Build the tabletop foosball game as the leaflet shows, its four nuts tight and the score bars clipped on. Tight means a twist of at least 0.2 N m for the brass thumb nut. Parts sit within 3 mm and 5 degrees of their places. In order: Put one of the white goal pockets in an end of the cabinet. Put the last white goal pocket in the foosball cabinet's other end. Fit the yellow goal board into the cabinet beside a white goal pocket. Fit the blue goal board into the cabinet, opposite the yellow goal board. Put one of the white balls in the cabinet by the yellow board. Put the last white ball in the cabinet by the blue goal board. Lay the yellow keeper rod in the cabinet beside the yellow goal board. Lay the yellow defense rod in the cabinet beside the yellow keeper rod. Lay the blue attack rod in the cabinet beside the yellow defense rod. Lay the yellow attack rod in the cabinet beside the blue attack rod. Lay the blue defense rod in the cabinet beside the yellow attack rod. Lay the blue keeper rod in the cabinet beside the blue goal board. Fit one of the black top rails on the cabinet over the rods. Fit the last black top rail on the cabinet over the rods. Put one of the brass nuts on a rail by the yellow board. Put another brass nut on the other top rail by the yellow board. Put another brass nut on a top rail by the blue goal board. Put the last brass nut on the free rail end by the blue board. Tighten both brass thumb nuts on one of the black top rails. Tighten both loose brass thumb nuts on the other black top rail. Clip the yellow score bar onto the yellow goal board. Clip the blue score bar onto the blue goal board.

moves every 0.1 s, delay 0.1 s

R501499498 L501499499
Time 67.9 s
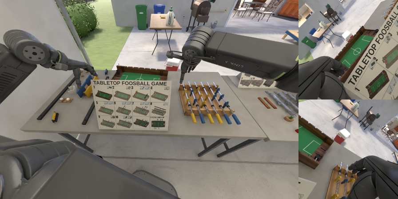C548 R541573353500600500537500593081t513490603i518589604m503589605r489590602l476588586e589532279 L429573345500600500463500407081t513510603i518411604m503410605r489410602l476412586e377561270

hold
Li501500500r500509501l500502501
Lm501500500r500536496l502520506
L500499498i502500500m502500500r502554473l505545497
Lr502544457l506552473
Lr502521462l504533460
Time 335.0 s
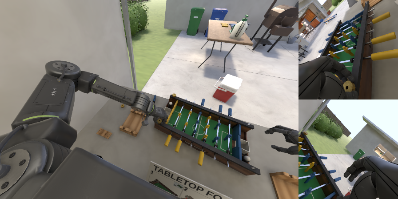C548 R617598285501591541502459591038t512514605i520564605m505565605r492534556l482533550e614545175 L514628321499600500402499482019t512476604i520447605m505441605r491464547l481465543e422555326

L498491500t500506500i500493500m500494500r500500501l500500501
L498483500t500509500i501490500m500493500r500502503l500500503
L495476503500498499500t500509500m500495500r500501505l501502503
L485472518500491499500i500495501r500501503l501502504
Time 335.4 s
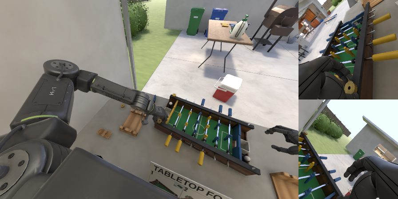C548 R617598285501591541502459591038t512514605i520564605m505565605r492534556l482533550e614545175 L514626321499600500402499482030t512481604i519440605m505436605r491465548l481465544e422554326

L473474535500482500500r500500502l501501502
L461485553500474500500m501500500r500500502
L454498564500469500500t501501501l500500501e468499481
L451511569500466500500r500500502
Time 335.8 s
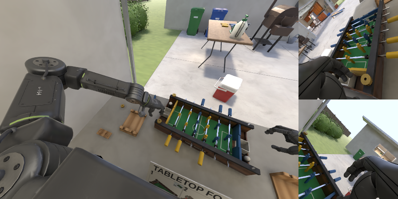C548 R617598285501591541502459591038t512514605i520564605m505565605r492534556l482533550e614545175 L507618330500600500405500467040t512487604i520435606m505434605r491466552l482467547e414550322

L450517570501465500500r500500502l500500501
L450518570501465501500l500500501
L449517570501465501500l501500501
L448516571501465501500r500500501l501500501e498506499
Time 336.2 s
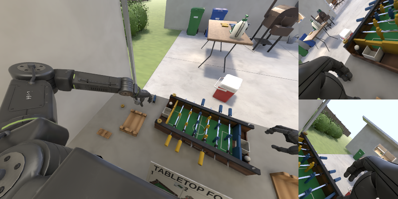C548 R618598285501591541502459591038t512514605i520564605m505565605r492534556l482533550e614545175 L492622353500600499424500434040t513487605i520435606m506434605r491466554l482467548e406552317

L448516570501465500500e503506502
L447516570501465500500l500500501e509507506
L447516570501465500500e513508509
L448516570501466501500e520508513
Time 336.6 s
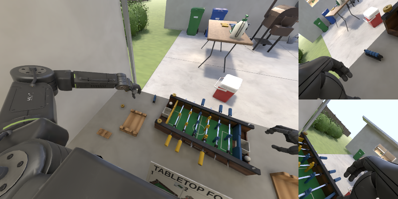C548 R618597285501591541502459591038t512514605i520564605m505565605r492534556l482533550e614545175 L476627376501600499455499411040t513487605i519435606m506434605r491466555l482467549e406554317

L449516568501467501500
L456514561502470501500
L462512553502474501500
L471510541502479501500
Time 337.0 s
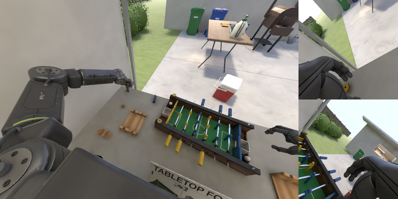C548 R618598285501591541502459591038t512514605i520564605m505565605r492534556l482533550e614545175 L460632398501600499490499400040t513487605i519435606m506434605r491466555l482467550e413558321

L477507531501484501500
L486504519501490501500
hold
L498501503
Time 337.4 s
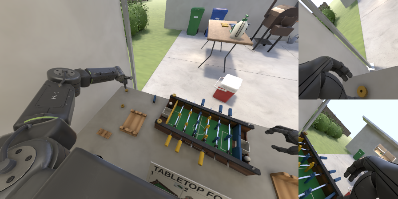C548 R617598285501591541502459591038t512514605i520564605m505565605r492534556l482533550e614545175 L451635410501600499511499401040t513487605i520435606m506434605r491466555l482467550e421561325

hold
hold
hold
L499511500
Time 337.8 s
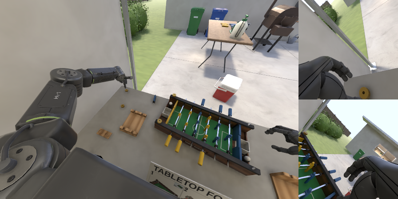C548 R617598285501591541502459591038t512514605i520564605m505565605r492534556l482533550e614545175 L451635411500600500512500401040t513487605i519435606m506434605r491466555l482467550e422562325

L499522501
L500532500
L501535500
L500533498e516519503
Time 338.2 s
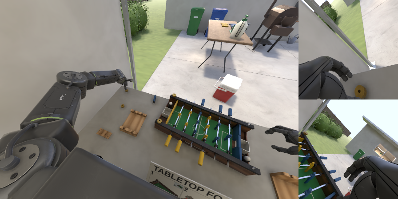C548 R617598285501591541502459591038t512514605i520564605m505565605r492534556l482533550e614545175 L451642411500600500512500401040t513487605i519435606m506434605r491466555l482467550e424565326

L499527498e514515502
L499517498
hold
hold
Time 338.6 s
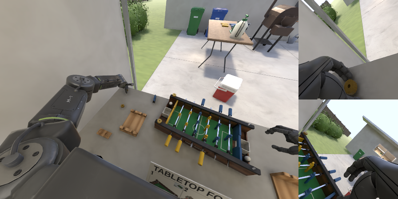C548 R617597285501591541502459591038t512514605i520564605m505565605r492534556l482533550e614544175 L451650411500600500512500401040t513487605i519435606m506434605r491466555l482467550e429570326

hold
Li501499500
hold
Lt500494500i500505500m500505501
L499500499t500489500i500510500m500511501
Lt500491498i500505499m500503499
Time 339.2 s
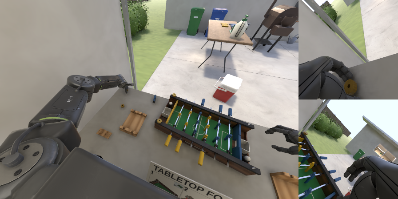C548 R618598285501591541502459591038t512514605i520564605m505565605r492534556l482533550e614545175 L451650411500600500512500401037t513486605i520436606m506436605r491466555l482467550e429570327

L499500499t502477493i499512497m499510496r500500498l500500498
Lt503466485i498517494m499515493l501500498
L499498500t503469486i498518495m499517494r500500497
Lt502479492i498513496m500513496l501499498
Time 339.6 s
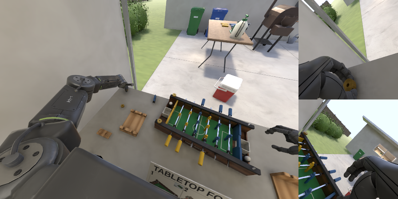C548 R617597285501591541502459591038t512514605i520564605m505565605r492534556l482533550e614544175 L450651411500600500512500401016t513472602i520445604m505443604r491466554l482467548e429570326

L499497500t502482493i498510497m500511496r500500498
L500496499t502483494i498509498m500509497r500500498l500500498
L500495499t501485495i499507498m500508497r500500498l500500498
L500488499t501488496i499506498m500506498r500500498
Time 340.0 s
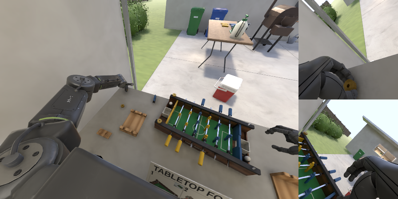C548 R617597285501591541502459591038t512514605i520564605m505565605r492534556l482533550e614544175 L450650411500600500512500401017t513474603i519445605m505443604r492466551l482466546e429570326

L499478500t501490497i500505498r500500498l500500498
L499470500t501491498i500504499m500505499r500499498
L498466500r500499498l500499498
L499470499t501488497i499506499m500507498r500499498
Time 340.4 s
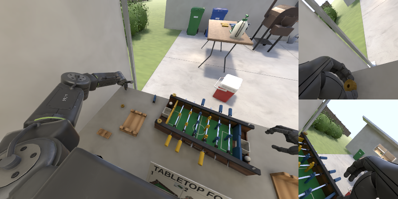C548 R617597285501591541502459591038t512514605i520564605m505565605r492534556l482533550e614544175 L450643412500600500512500401018t513475604i520445605m505443605r492465549l482466544e426567326

L499480499
Lt501489497r500499499
Lt501490497i499505499m499506498
Lt501492498i499504499m500505499
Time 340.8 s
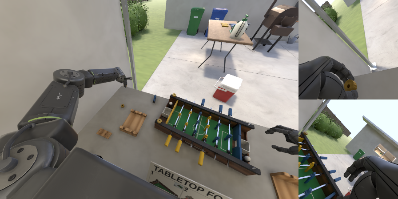C548 R617597285501591541502459591038t512514605i520564605m505565605r492534556l482533550e614544175 L450637412500600500512500401018t513475604i520446605m506443605r492464547l482465543e423563326

Lt500493498
Li500503499m500504499 B500499499
Lt500494498 B501492495
Ll500500501 B502478486
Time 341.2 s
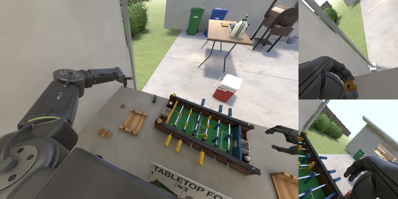C548 R618597285501591541502459591038t512514605i520564605m505565605r492534556l482533550e614544175 L450637412500600500512500401018t513475604i520445605m505443605r492464547l482465543e423563325

Lt501494499i499502500r500500501 B502463476
Lt501493498i499503499 B503451468
Lt501492498 B503445463
Lr500500499 B503444463
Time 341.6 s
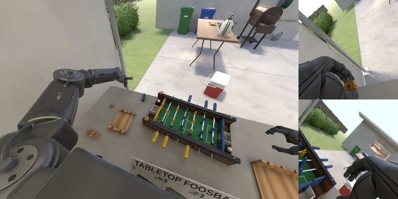C548 R618598284501591540502460591038t512514605i520564605m505565605r492534556l482533550e612544177 L451637411500600500512500401018t513475604i520445605m505443605r492464548l482465544e420563325

Lm500505498 B503449467
Lt500491498i500504499l500500499 B503459473
B502473482
hold
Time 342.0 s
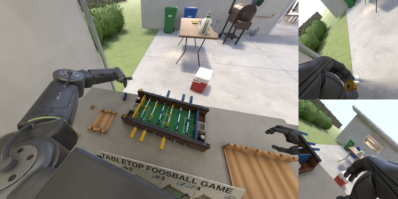C548 R617598285501591541502459591038t512514605i520564605m505565605r492534556l482533550e611544176 L449637412499600500512500401018t513475604i520445605m505443605r492464547l481465543e419563326

hold
Lt501492498
hold
Lt501493498i499503499
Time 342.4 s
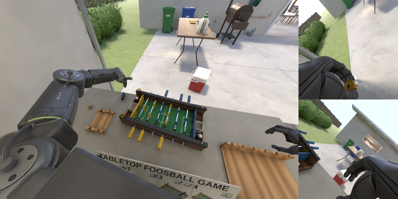C548 R618597285501591541502459591038t512514605i520564605m505565605r492534556l482533550e615545174 L450638411500600500512500401018t513475604i520446605m505443605r492464547l481465543e424563325

Li499503500m500504499
Lr500500501l501500501
hold
hold
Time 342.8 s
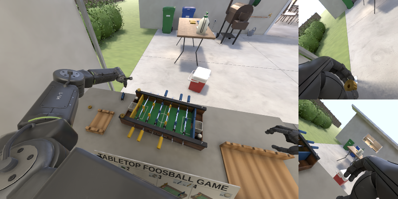C548 R617598285501591541502459591038t512514605i520564605m505565605r492534556l482533550e614544175 L450637412500600500512500401018t513475604i520445606m505443605r492464548l482465543e423563326

Lt500495499i499503499
Lt500496499i499502499m500503499r500500501l500500501
hold
Lr500501502
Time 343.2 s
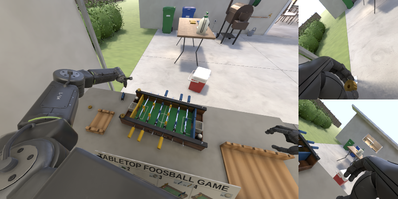C548 R617597285501591541502459591038t512514605i520564605m505565605r492534556l482533550e614544175 L450637412500600500512500401019t513476604i520445605m505443605r492464549l482465544e423563325

L500495499t500495499l500501501
L503481498500501500500t500493499m500504499
L510465495500502500500t500493498r500500499
L527453488500505500500l500499499
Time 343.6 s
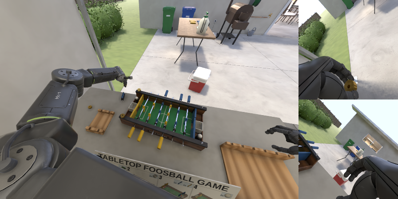C548 R617597285501591541502459591038t512514605i520564605m505565605r492534556l482533550e614544174 L451635411500600500512500401019t513475604i519445605m505443605r492465550l482466545e423562325

L545450481500509500500t500495498
L562460473500513500500t500494498e502479503
L571474467500515500500t500492498i500504499m500505498r499499499e509484505
L578484463500517500500t500489497i500505499m500506497e517488507
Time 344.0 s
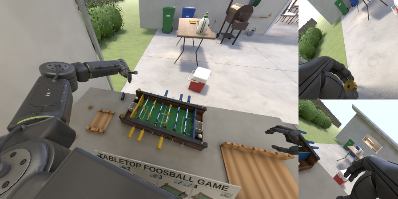C548 R618597285501591541502459591038t512514605i520564605m505565605r492534556l482533550e614544175 L465620406499600500502500400019t513475604i519445605m505443605r492465549l482465544e420555325

L583488461499517499500t501488497i500506499m500507497r500499499l500500499e525491510
L584490461499518499500i499505499r500499499e530494511
L583490461499517499500e536495512
L581491460500517499500t501490497i499504499m500506498r500500499e538496511
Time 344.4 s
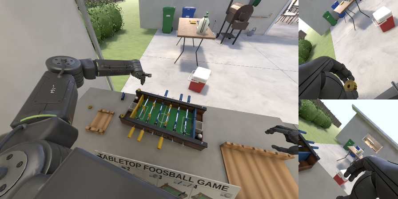C548 R617598285501591541502459591038t512514605i520564605m505565605r492534556l482533550e614545175 L491617393500600500483500402018t513475604i520446605m505444605r491464548l481465543e426552327

L579491459500517500500t500491498i499503499m500505498e539496509
L577492459500517500500t500492498i500503499e543496508
L576492460500518500500t500493498
L578492462500517499500i500502499m500504499
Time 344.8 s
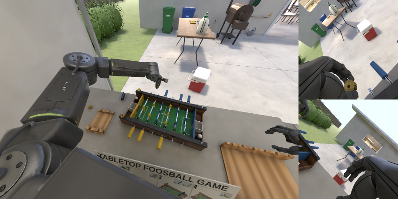C548 R617597285501591541502459591038t512514605i520564605m505565605r492534556l482533550e614544175 L517614381499600500464500407018t513475604i520446605m506444605r492464547l481465543e439550331

L580491463499517499500e557501502
L581491462499517499500t500495499i499501500m500503499r500500501l501500501e560499498
L581491462500517499500t501492498i499503499m499505498e562499494
L580490461500517499500t501490497i499504499m499506498l501500500e563502490
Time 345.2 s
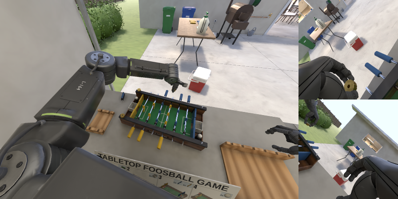C548 R617597285501591541502459591038t512514605i520564605m505565605r492534556l482533550e614544175 L543611368500600499447499415019t513475604i520445605m506443605r492464548l482465544e456550331

L579489462500517499500t501489497r500500499l500500499e563503485
L578490461500517499500t501488497i500504499m500506498e565505480
L575494462501517499500i499505499m500507498e564512476
L564506467501515499500e555524474
